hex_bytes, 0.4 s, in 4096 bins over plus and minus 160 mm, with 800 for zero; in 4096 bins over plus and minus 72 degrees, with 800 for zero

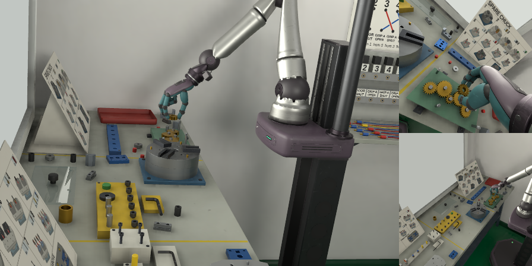R -36 512 1822, 0 100 0, -97 0 -23, 27, tips 15 26 124, 23 68 125, 6 68 124, -10 43 56, -22 42 51. Base. Camera 631, 3 30 95, 99 -11 0

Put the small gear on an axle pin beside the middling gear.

4B27D58B680180884FDFD800800800800800800800800800800800800800800800800800800
